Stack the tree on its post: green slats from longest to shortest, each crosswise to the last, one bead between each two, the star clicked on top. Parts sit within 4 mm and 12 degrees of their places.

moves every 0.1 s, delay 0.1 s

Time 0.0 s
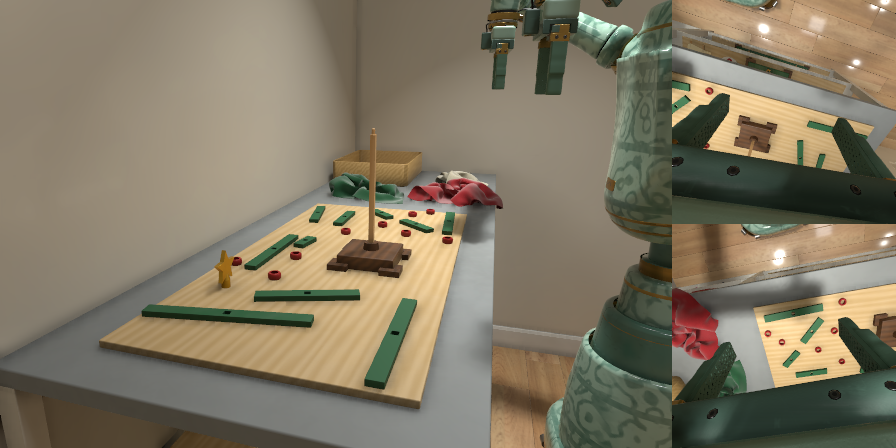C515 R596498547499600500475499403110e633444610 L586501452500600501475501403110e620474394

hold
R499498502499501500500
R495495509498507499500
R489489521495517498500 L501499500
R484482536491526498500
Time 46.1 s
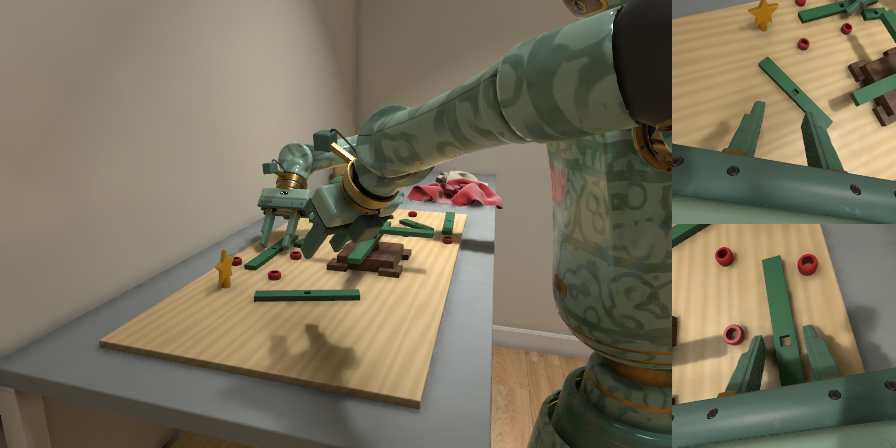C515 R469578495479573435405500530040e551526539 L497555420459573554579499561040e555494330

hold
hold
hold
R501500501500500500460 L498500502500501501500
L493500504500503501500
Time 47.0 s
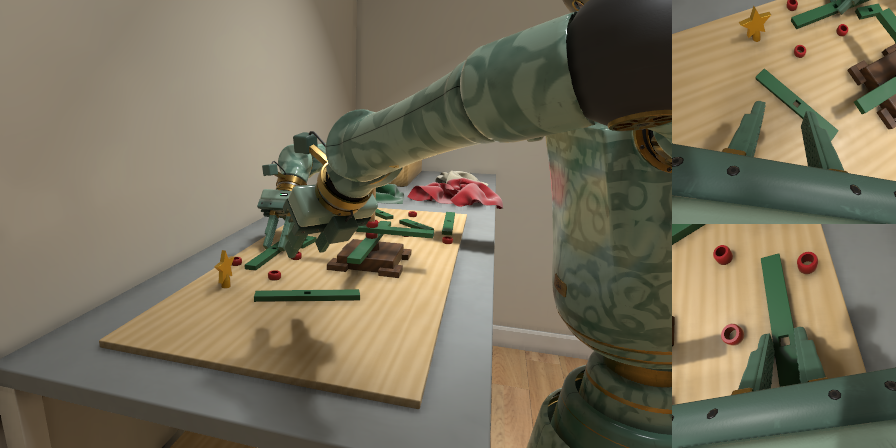C515 R468579495479573435405500530023e551526539 L490557424465574558586500551040e551494335

R502493499 L473505518500514500500
R505484498 L473505518500514501500
R510472496 L476505516500513501500
R516461493 L480504514500511501500
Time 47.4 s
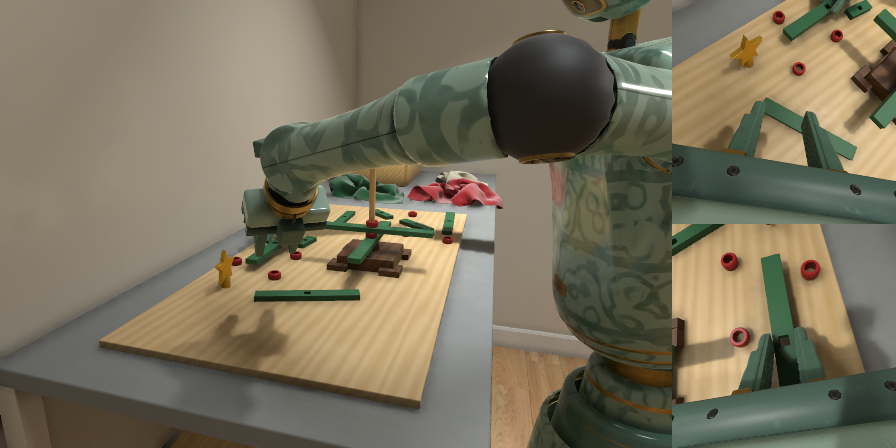C515 R470574494479573435405500531023e552524541 L478559432479573565595500532040e541502346

R521456491 L486502510500508501500
R524455490 L492501506500505500500
R525455489 L497500502
R525455488 L499499501500500501500
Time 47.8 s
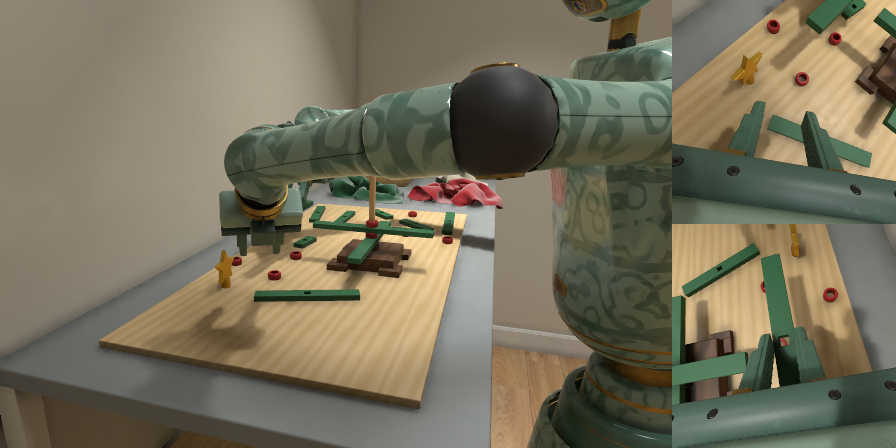C515 R480553489479573435405499531023e558513554 L472560437487573567598499521040e535507355

R526456488
R526457488
R526457488
R526456487
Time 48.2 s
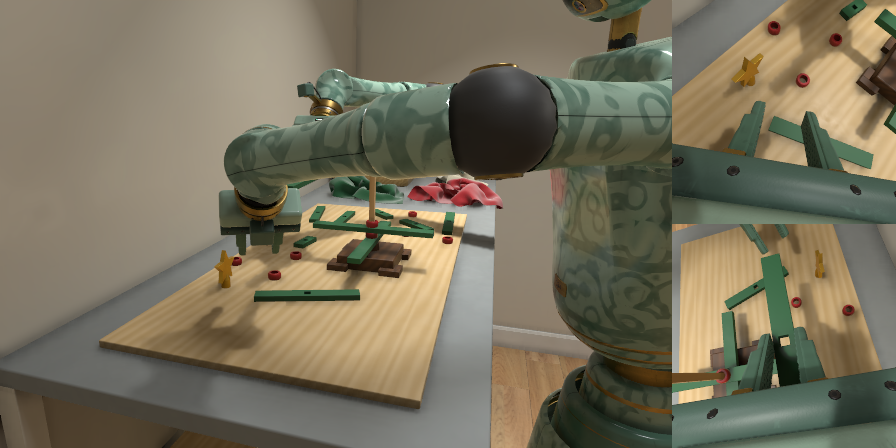C515 R490536485479573435405499531023e561506559 L472560437486573567598500521040e535507355

R527457488
R527458488e508477504
R527457487e508474502
R528459486e506478500
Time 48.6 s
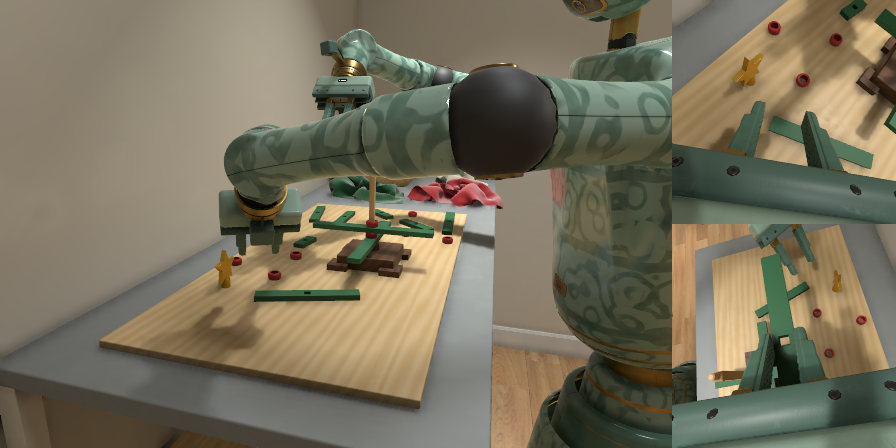C515 R501517479479573435405499531023e565497561 L472560437486573567598500521040e536507355

R530461486
R531465486
R532476486500500500500
R530490486
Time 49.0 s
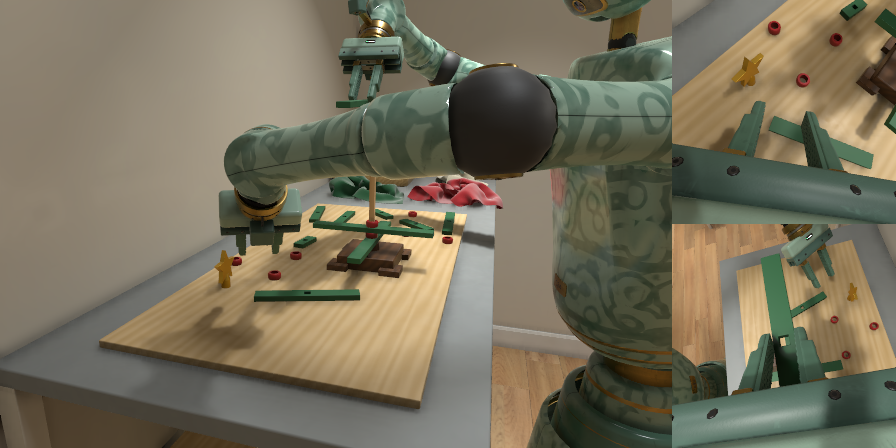C515 R514501473479573435405499531023e568488561 L472560437486573567598500521040e536507355

R521502490
R512508495
R506506498
hold
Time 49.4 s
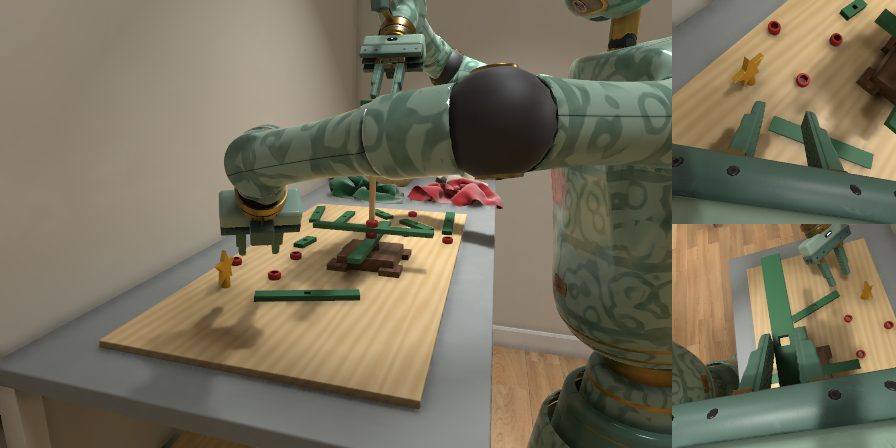C515 R522503469479573435405499531023e570487563 L472560437486573567598500521040e536507355

hold
hold
R500500500
B499492500
B497478500
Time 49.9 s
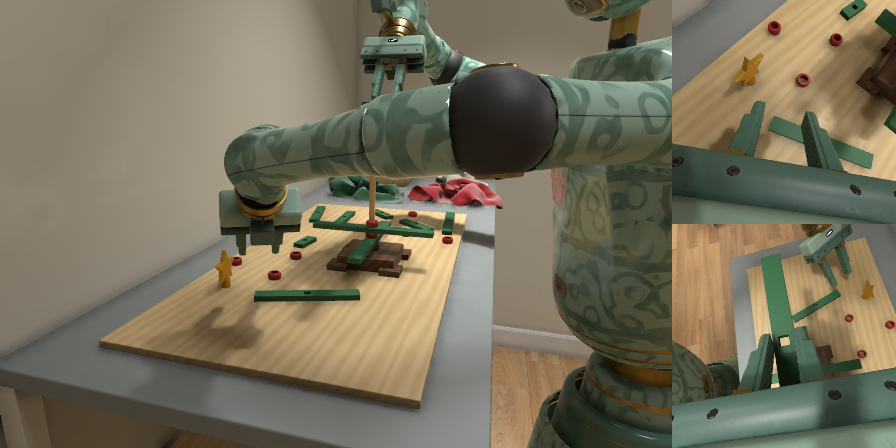C515 R523503469479574436405500531023e570487564 L472560437486573567598500521040e536507357

B496468501
B496465501
B496470501
B498482501
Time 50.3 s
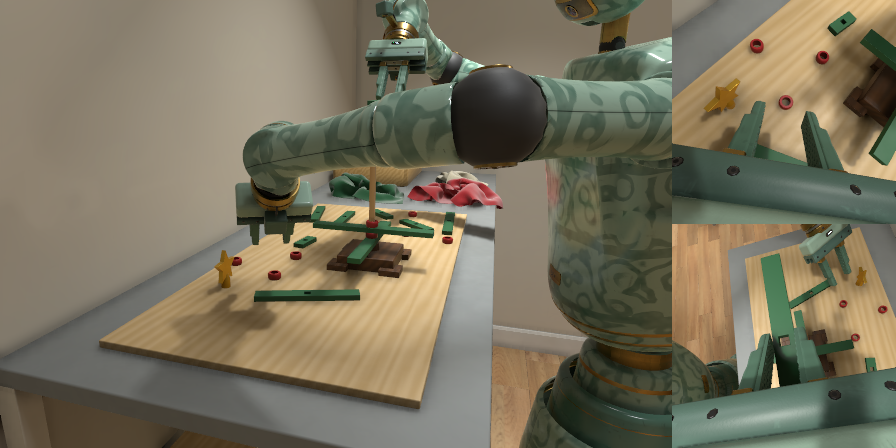C515 R526503483479573435405500531023e573487575 L476560451485573567598500521040e539507367

hold
L500500497
hold
hold
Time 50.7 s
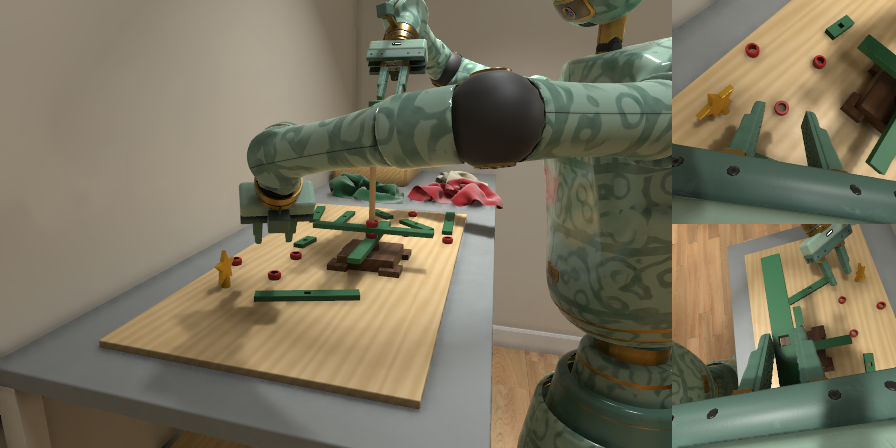C515 R526503485479573435405500530023e573487579 L476560452485573567598500522040e540507371

hold
hold
hold
R501503500 L501503500
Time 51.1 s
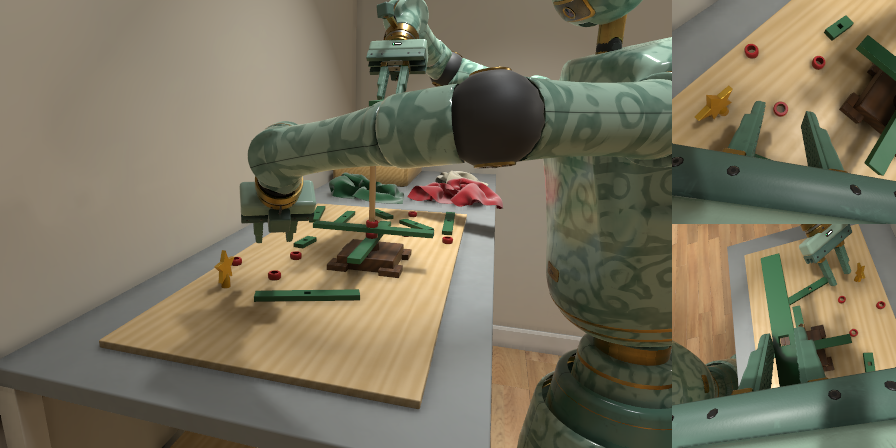C515 R526503485479573435405500530023e573487579 L476560452485573567598500521040e540507371

R501508500 L501508500
R501514499 L500514499
R501518499 L500517498
R501515499 L501515499
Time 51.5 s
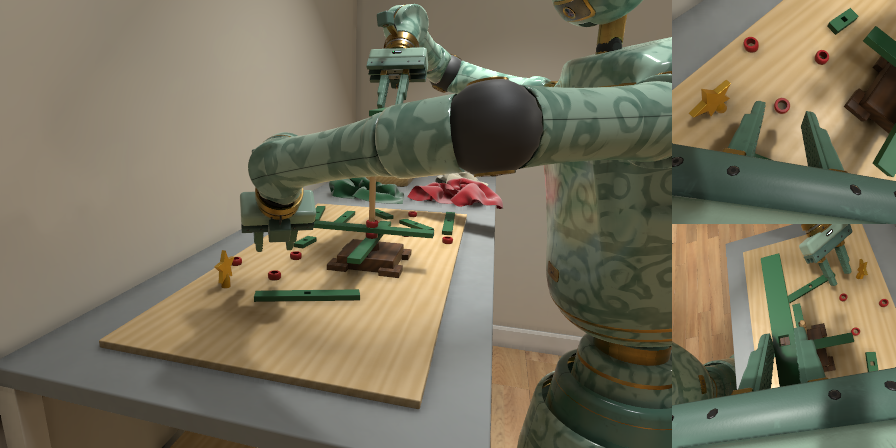C515 R526509485479573435405499530023e573490580 L476566452485573567598500521040e540510372

R501509500 L501510499
R501504500 L500504499
hold
hold
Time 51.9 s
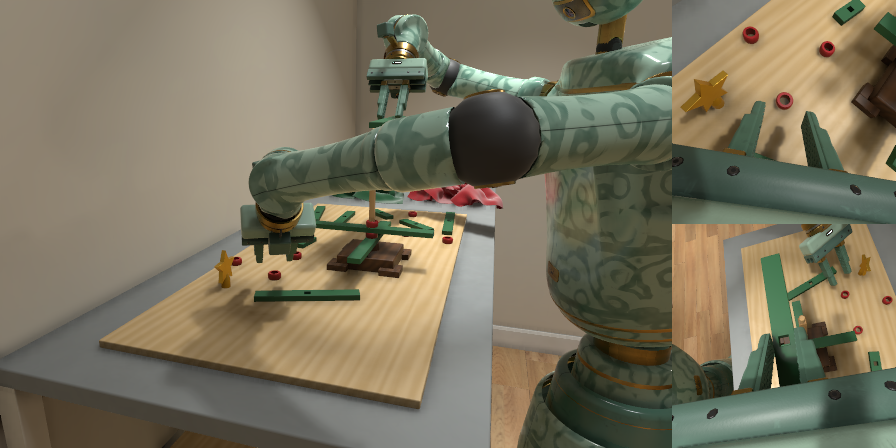C515 R526512485479573435405499530023e573491580 L476569452485573567598500521040e540512372

hold
L501499500
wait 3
R496500497 L499505508
R490501494500500499500 L497510516
R486502492 L497512518
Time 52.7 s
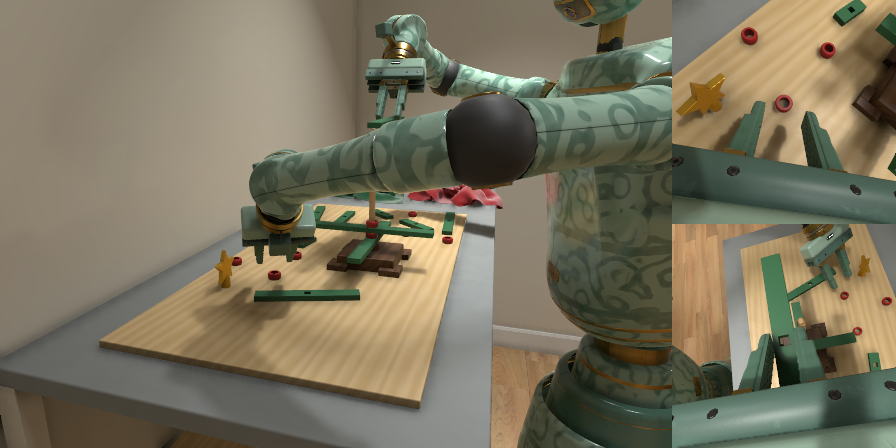C515 R524512483480573435405500530023e571491579 L475571455485573567598500521040e538513375

R486501491 L498513514
R490501492 L499512510
R494503495 L500511507
R497505498 L500509504
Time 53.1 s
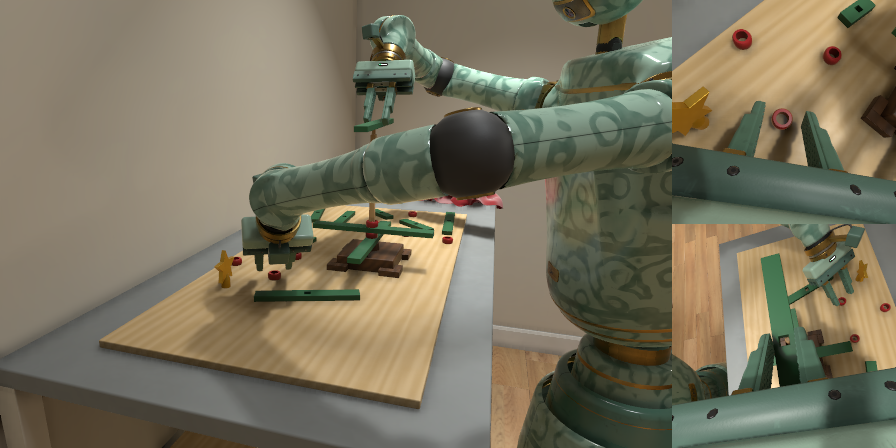C515 R519513480480574435405501530023e568492575 L475577460486573567598500521040e537517380

R500505500 L500507503
R501505500 L500504501
R501505500 L500502500
R501505500
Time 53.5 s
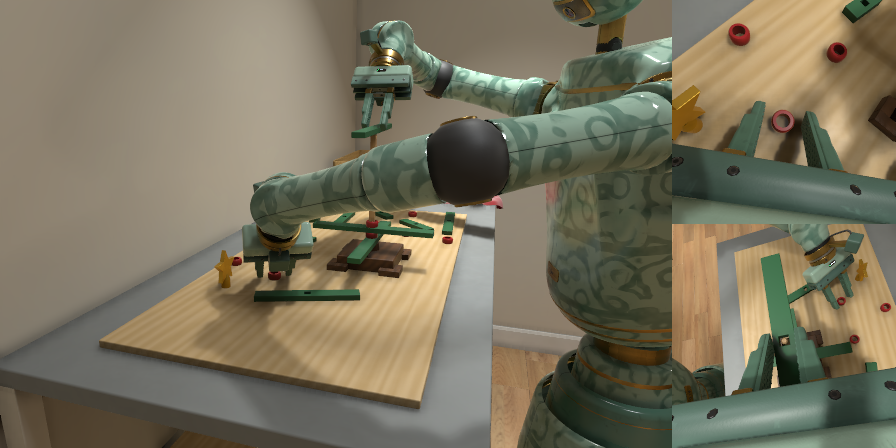C515 R519516480480573435405501530023e567493575 L474579461485573567598500522040e537518381

R501504500
R501503500 L501499500
R501503500
R501502500
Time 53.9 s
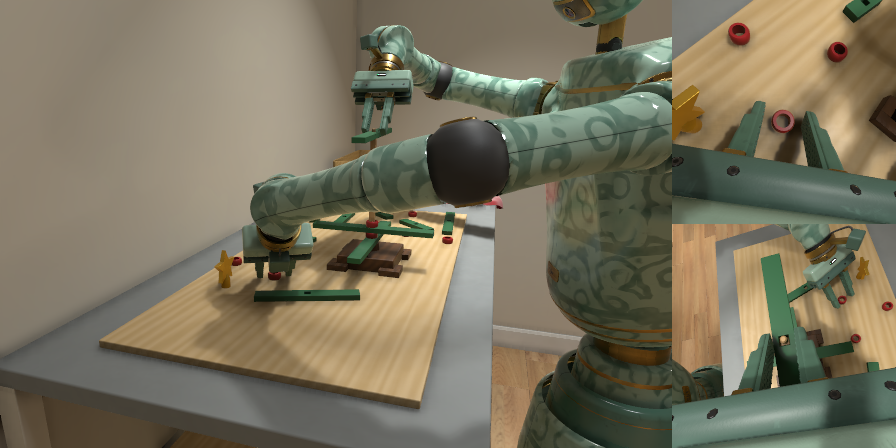C515 R519518480480573435405500530023e567494575 L474580461485573567598500522040e537518381

hold
hold
R501504500 L500499500500500500460
R501510500
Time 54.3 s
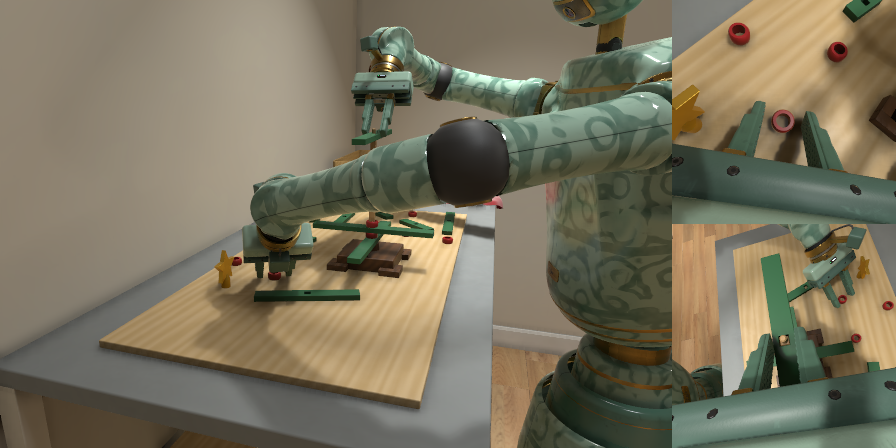C515 R519518480480573435405500530023e568494575 L474579461485573567598500522039e537518381

R501520500 L500500500
R501528500
R501536500
R501542500 L501499500
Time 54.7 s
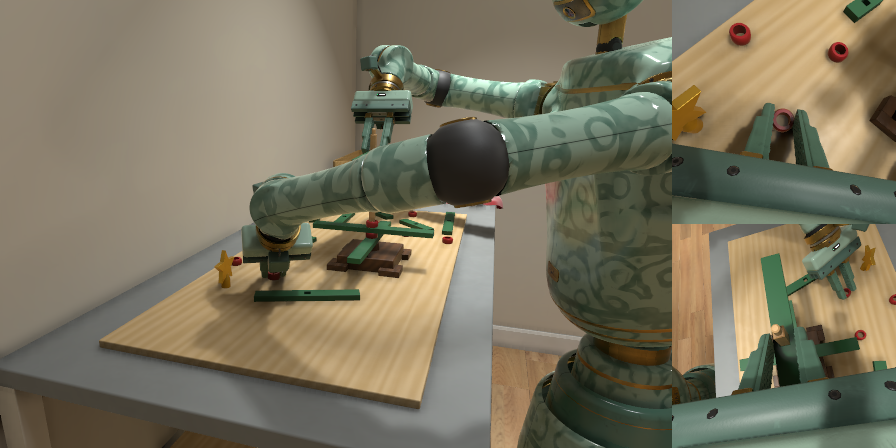C515 R519528480479573435405500531023e567499577 L474579461485573567598500522021e537518381

R502545500e501519503 L502495500
R502544500 L503489500
R502538500 L507479502
R502532500 L511471504500499500500
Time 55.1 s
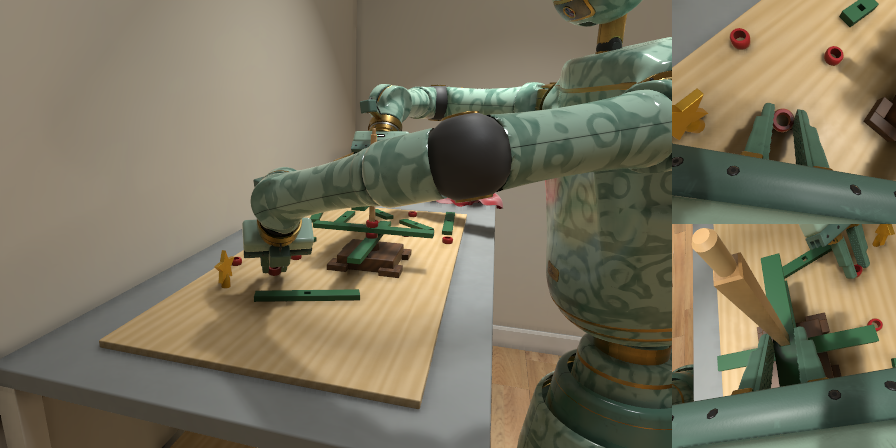C515 R519548480479573435405500531023e568507578 L475576461485573567598500522021e537517380

R502522500 L515465505500498500500
R502513500500500500500 L518462505500497500500
R502506500 L520462506500497500500
R502502500500500500517 L521462507500497500500e507468491
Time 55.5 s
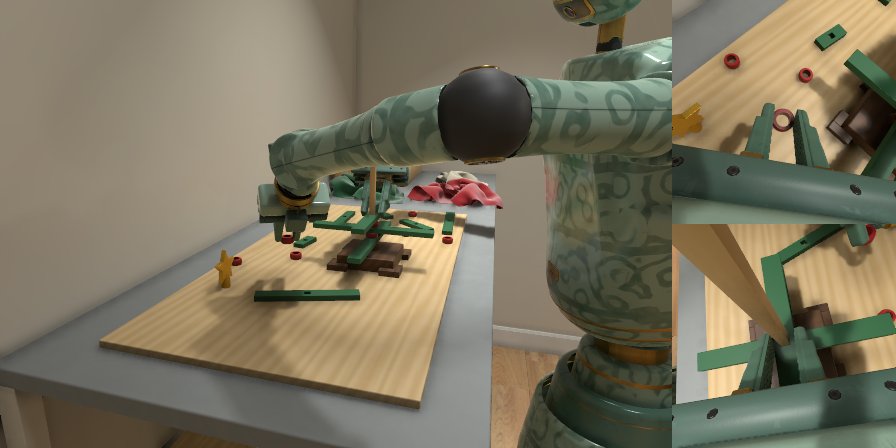C515 R518557480479573435405500531023e568513578 L482561463482573566597501526021e538506375

L522463506500497499500e508466493
L522463507501497499500e508470495
L522464507500496500500e510472494
R501498500 L522463507500496500500e510472496
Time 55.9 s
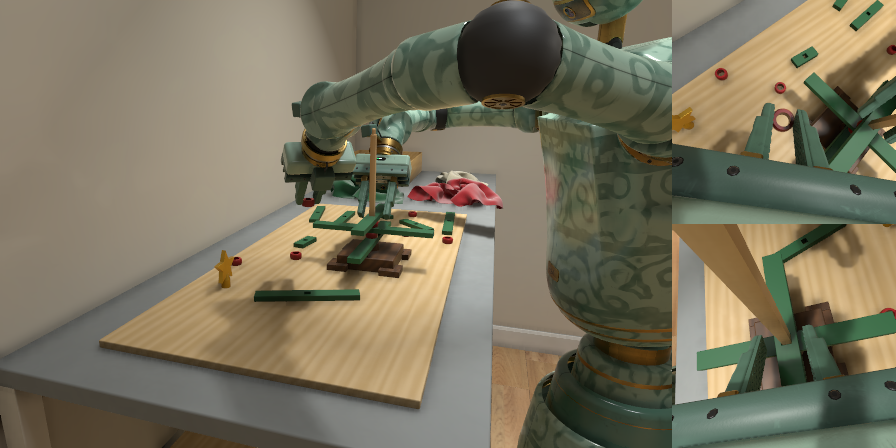C515 R519557480479573435405500531040e568513578 L492543466478573565595500532021e543489371

R502494504 L522464507500497500500
R504489510 L523464507500497500500
R508485521 L524464508500497499500
R513482531 L524465508500497499500
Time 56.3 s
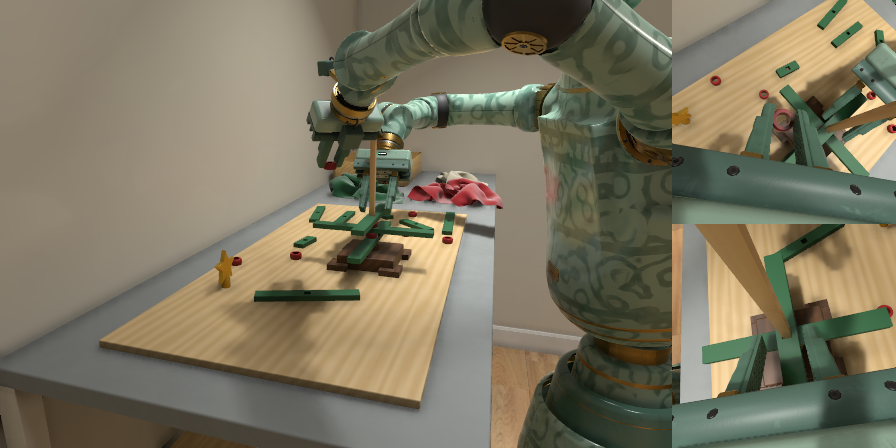C515 R521553485479573435405500531040e572511582 L502527469475573563593500537021e548477370

R521487537 L525465509500497500500
R527496538500499499500 L525467508500497500500
R529502539 L526470508500496500500
R530506539500499500500 L526475508500497500500e515477504
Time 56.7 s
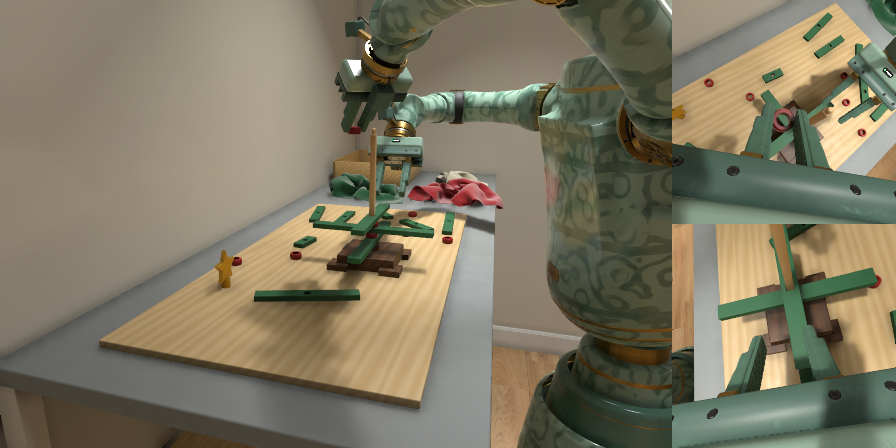C515 R531551502479573435405500531040e589511594 L513513472471573562591500542021e554467370

R530509538 L525487508500498500500
R530510538500499499500 L523499507500498500500
R530510538500498499500 L515506505
R530510538 L507507502501499500500
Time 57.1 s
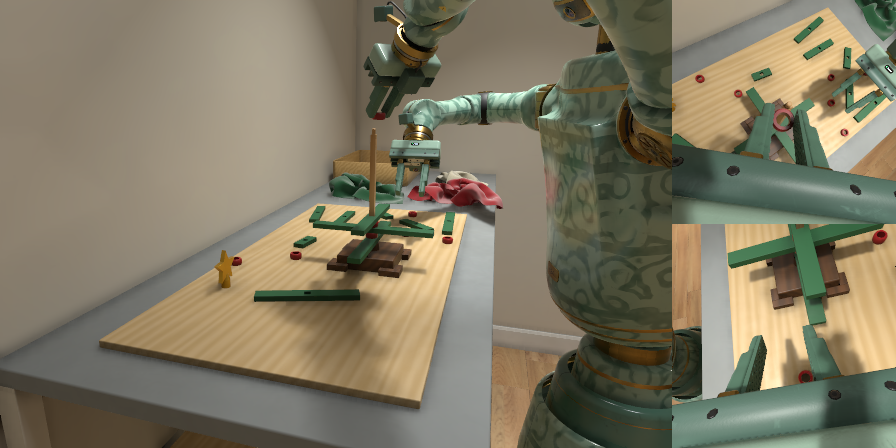C515 R545555519480573435404500529040e612511601 L523511475469573561589501545021e558461372

R529511538 L503505500
R529512538 L501501500500500500500
R529511539500499500500 L501500500
R530512540e545496495
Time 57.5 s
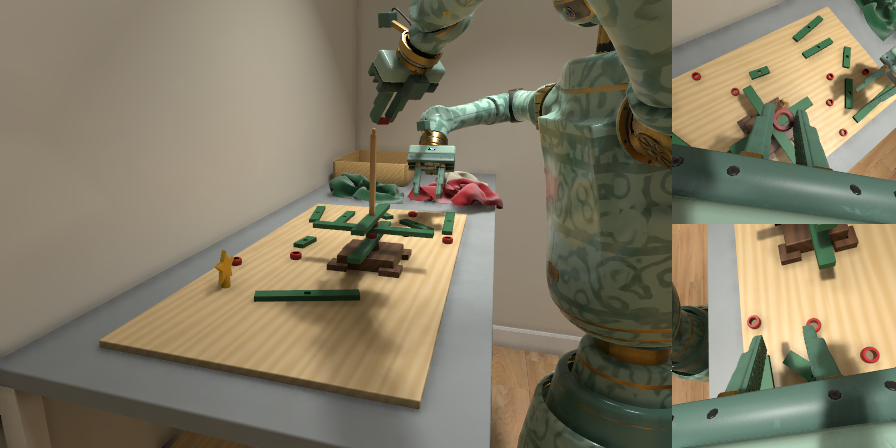C515 R557560536480573435404499528040e634509601 L523512475469573561589500546021e558461372

R530512539
R529511537500499499500
R528512537
R526511534500499500500
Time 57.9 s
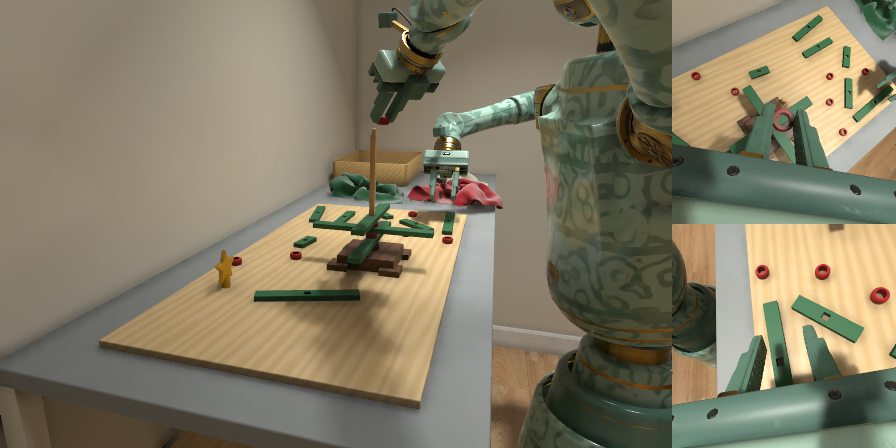C515 R569564551481573434404500528040e647508599 L523512475469573561589500545021e558461372

R519508525
R512505516
R506503508
hold
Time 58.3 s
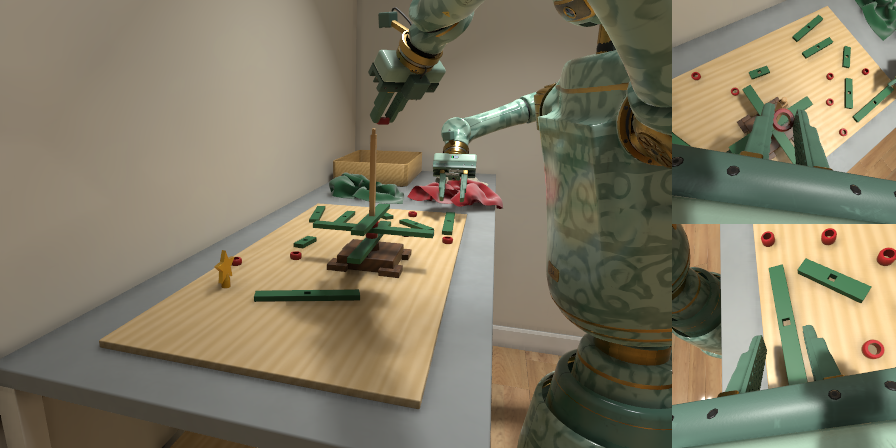C515 R576568561481573434404500527040e656505595 L523512475469573561589500546021e558461372

hold
hold
R497506491e495505502 L498500504
R495512483500499500500e490507504 L496501509
R495514482 L494502512
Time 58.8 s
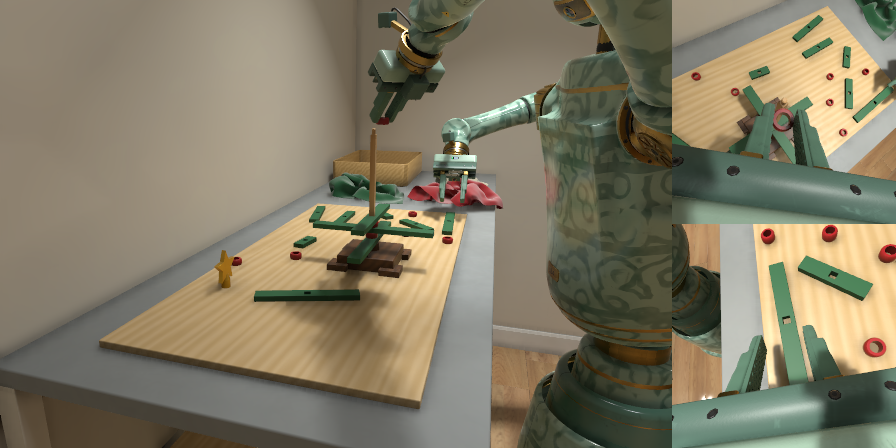C515 R576569559482573434404500527040e655506596 L523512476469573561589500545021e557461373

R496514485 L493502512
R497513489 L495503509
R498512493 L498504506
R499510496 L499505503
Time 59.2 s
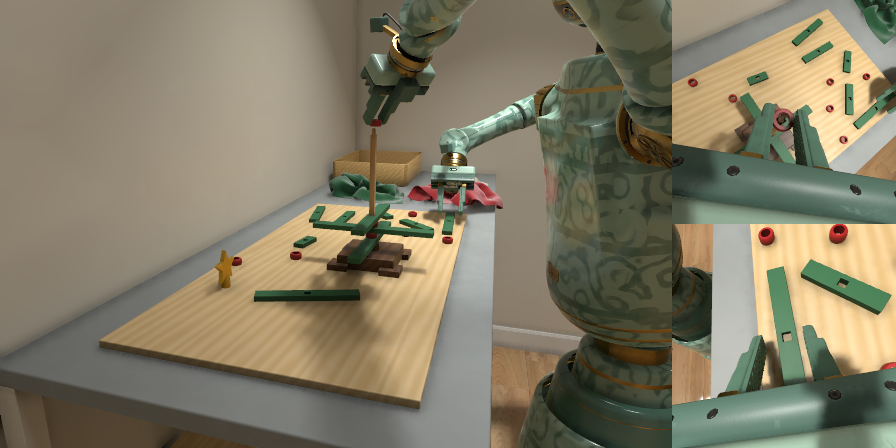C515 R573576552482573434403500526040e649508598 L520514481469573561589500545021e554461379

R500507498 L500506500
R500504498 L501506499
R500503499 L500505499
L500505500
